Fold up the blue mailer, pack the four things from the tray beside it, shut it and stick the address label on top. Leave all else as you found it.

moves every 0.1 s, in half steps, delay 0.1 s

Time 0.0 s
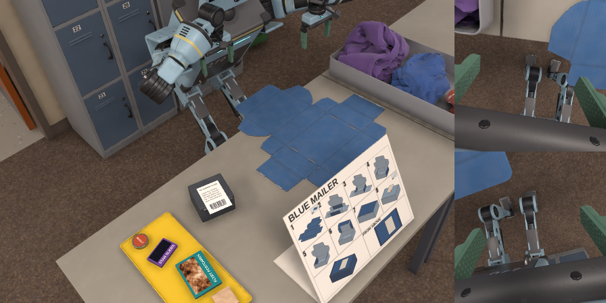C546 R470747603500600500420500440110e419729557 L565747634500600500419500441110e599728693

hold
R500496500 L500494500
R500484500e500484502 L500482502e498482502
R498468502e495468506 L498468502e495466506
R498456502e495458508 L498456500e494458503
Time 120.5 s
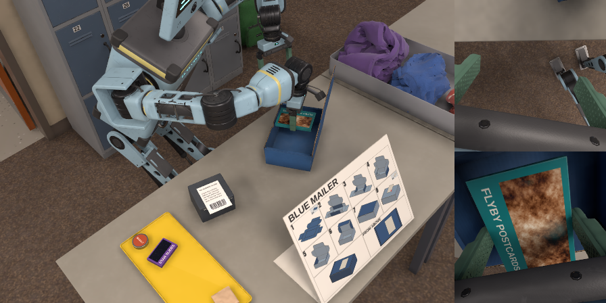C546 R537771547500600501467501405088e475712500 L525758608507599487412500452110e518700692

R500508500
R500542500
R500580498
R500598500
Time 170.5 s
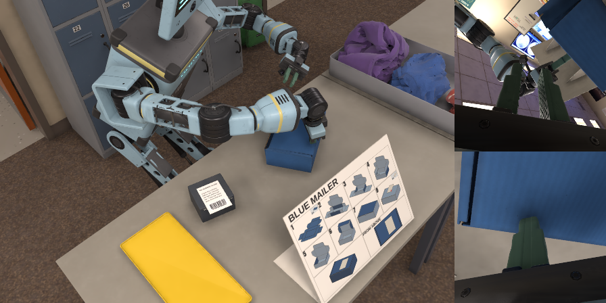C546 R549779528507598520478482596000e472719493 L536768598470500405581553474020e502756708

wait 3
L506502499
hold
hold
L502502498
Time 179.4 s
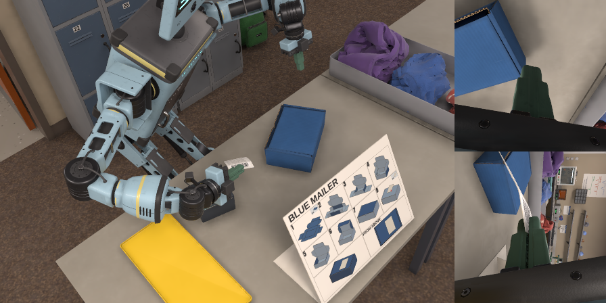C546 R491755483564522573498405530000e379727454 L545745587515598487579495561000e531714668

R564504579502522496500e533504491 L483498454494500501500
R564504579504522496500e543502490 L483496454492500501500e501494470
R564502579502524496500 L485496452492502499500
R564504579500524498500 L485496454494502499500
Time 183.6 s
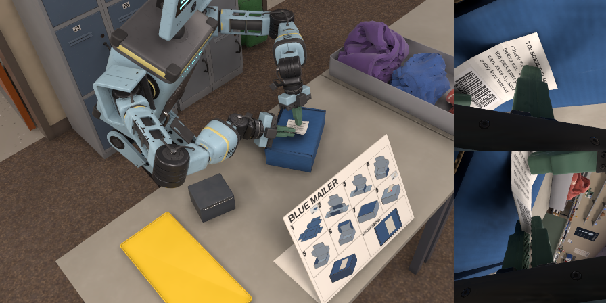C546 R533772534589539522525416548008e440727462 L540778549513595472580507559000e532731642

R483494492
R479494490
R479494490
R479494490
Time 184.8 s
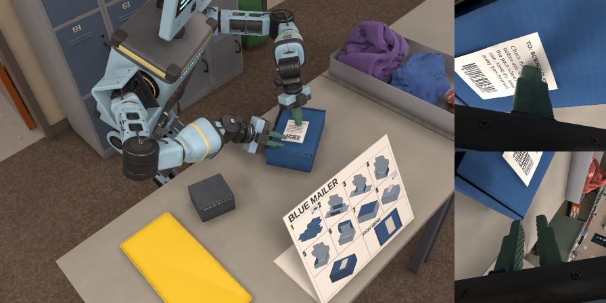C546 R523764515582554521537423552016e422710456 L540777548512595472580507559000e532731641

R493488467499500510500e480492498 L483496454
R496496483 L485516466
L495528487
L502520500
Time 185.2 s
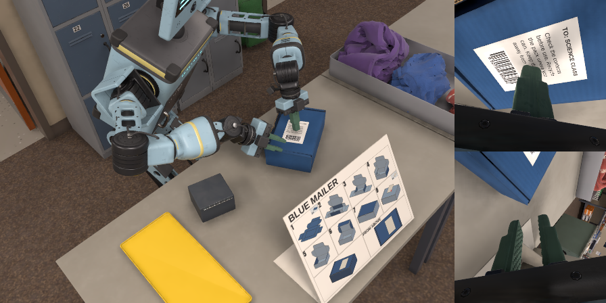C546 R522761508578560520543427553020e417705456 L537777540512595472580507559000e531730633

hold
hold
L502510500
L499492494
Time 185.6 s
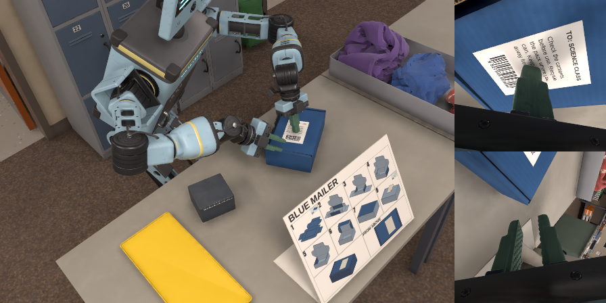C546 R522761508578560520543427553020e417706456 L537778540513595472580507559000e531731633

L494476481500500500500
L488474461
L483490452
L487516467
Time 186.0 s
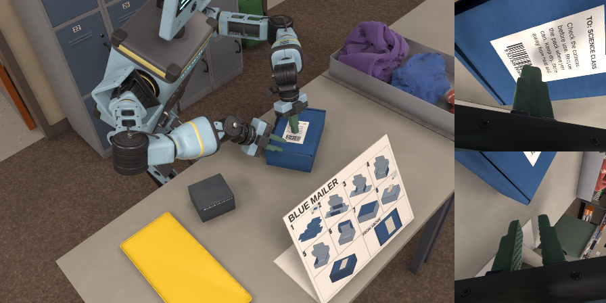C546 R522762508577560520543427553020e418706456 L535774534512595472580507559000e530729628

L495536489
L500530500
hold
L500514502
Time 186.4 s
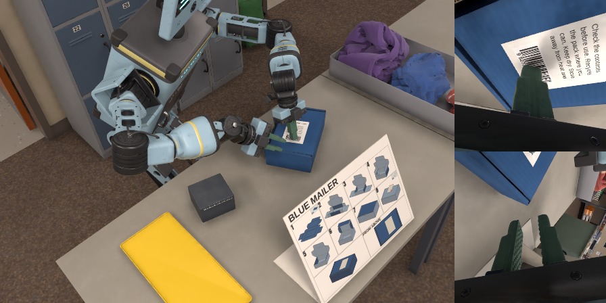C546 R522761508578560520543427553020e418705456 L534778531513595471580507559000e528731624

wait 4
R502502498
hold
hold
hold
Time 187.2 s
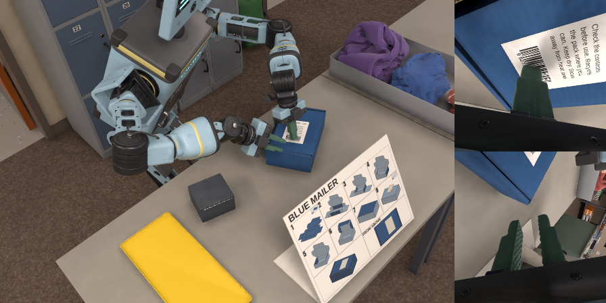C546 R522762508578560520543427553020e418706456 L534778531513595471580507559000e529731624

R499496492498500504509 L507476515502500502514
R498492484497500508519e496484504 L513438531502500502517
R498488482497500508500e490484501 L519422548
R496488481499500510510e492488501 L522432563500500500522
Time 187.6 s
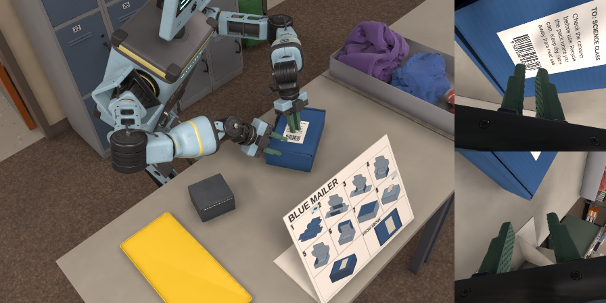C546 R522761505575563519546429554039e417704456 L536769536512595472580507559017e530727627

R496488481499500510500e492490501 L529446569
R496488481497500508509e492492501 L531458572500500500522
R496490479497500510500e492496499 L529464573
R496488481497500510510e494496499 L529464573502500500521
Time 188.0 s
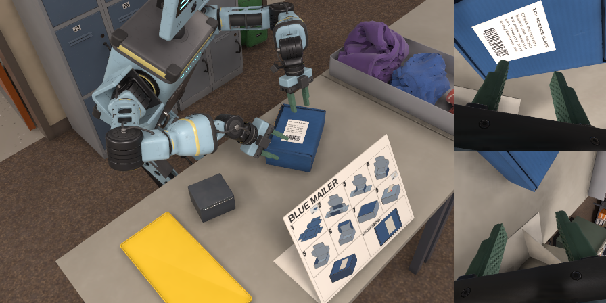C546 R521758501571568518551433555058e415702456 L542758551513595471580507559053e533722641

R496490481497500508500e496500500 L531464572
R496490481499500508509e492504497 L531464574500500500521
R494490481499500510500e494504497 L531464572
R496488481497500508500e498500500 L527468567
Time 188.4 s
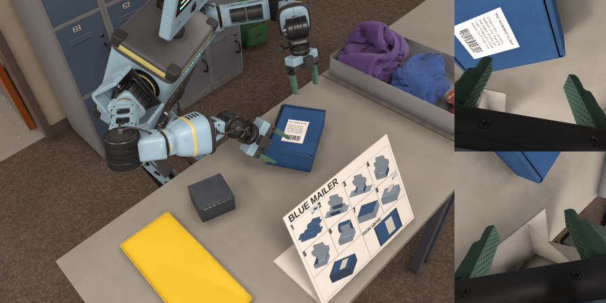C546 R520756497566573517555438556077e414702456 L548750568513595471580507559088e533719656

R497494490e498500500 L516482540
R500498498500500502500e502502500 L505494513
R500502498
hold
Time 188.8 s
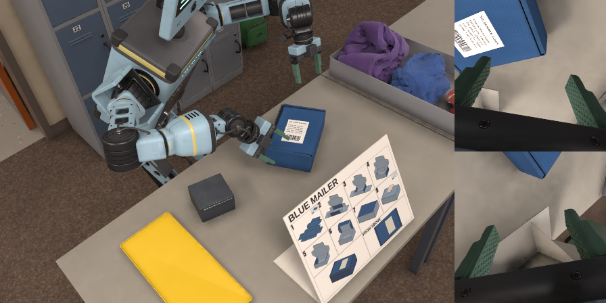C546 R519754495564575516557440556077e413702456 L551746575513595471580507559088e532717664

hold
hold
hold
hold
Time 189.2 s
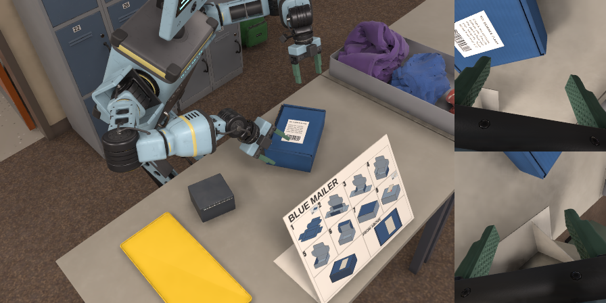C546 R519754495564576516557440556077e413702456 L551746575513595471580507559088e532717663

hold
hold
hold
hold
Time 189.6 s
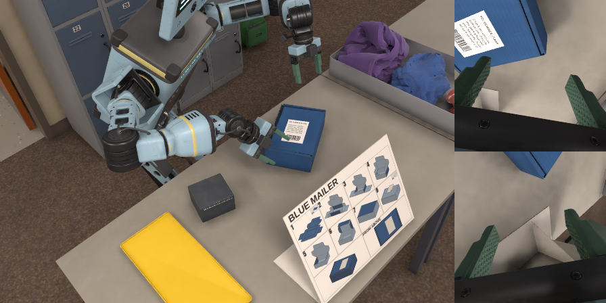C546 R519754495564576516557440556077e413702456 L551746575513595471580507559088e532717663

done
